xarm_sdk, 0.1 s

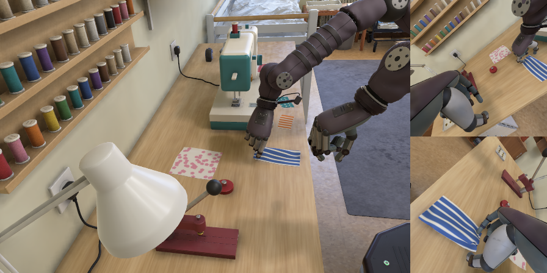R 711 -75 26, 12 -31 -94, 19 94 -28, 27, tips 15 14 140, 14 77 141, 7 35 79, -9 32 70, -22 31 62. L 544 203 203, 0 0 -100, -100 0 0, 8, tips 15 -24 139, 15 -60 141, 7 -35 80, -9 -32 70, -22 -32 62. Camera 677 841 674, 20 -81 -55, -98 -19 -8
right.set_servo_cartesian([710.5, -75.1, 25.8, -163.2, 10.1, 171.4])
right.set_gripper_position(201)
right.move_thumb(15.0, 13.9, 139.6)
right.move_index(14.4, 76.9, 141.4)
right.move_middle(6.8, 35.0, 79.5)
right.move_ring(-8.9, 32.2, 70.0)
right.move_little(-22.4, 31.1, 62.4)
left.set_servo_cartesian([544.1, 202.8, 202.9, 180.0, 0.0, -90.1])
left.set_gripper_position(61)
left.move_thumb(14.9, -24.2, 139.5)
left.move_index(15.2, -60.0, 140.6)
left.move_middle(6.8, -34.8, 80.1)
left.move_ring(-8.9, -31.8, 69.8)
left.move_little(-22.2, -32.0, 62.3)

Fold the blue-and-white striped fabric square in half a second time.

right.set_servo_cartesian([709.0, -75.3, 45.9, -166.8, 9.9, 171.0])
right.set_gripper_position(228)
right.move_thumb(15.0, 11.9, 139.6)
right.move_index(15.0, 78.9, 141.2)
right.move_middle(6.8, 35.3, 79.4)
right.move_ring(-8.9, 32.1, 69.8)
right.move_little(-22.4, 31.1, 62.5)
left.set_servo_cartesian([544.1, 202.7, 203.1, 180.0, -0.1, -90.1])
left.move_thumb(14.4, -23.5, 139.7)
left.move_index(14.7, -59.3, 140.9)
left.move_middle(6.7, -35.5, 79.5)
left.move_ring(-8.9, -32.2, 69.5)
left.move_little(-22.2, -32.0, 62.4)
